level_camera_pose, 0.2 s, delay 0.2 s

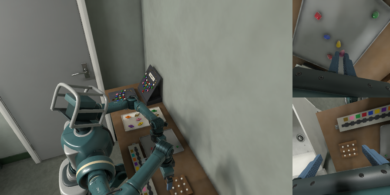R 43 888 504, 0 100 0, -31 0 95, 110. L 28 1075 824, 1 100 0, 59 -1 -81, 13. Base. Camera 1124, -3 63 78, 100 5 0
R511722376500600500469500595110 L507769456501600500559499419013 B500500500

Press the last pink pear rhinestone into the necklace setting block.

L495765475500600500514500401000
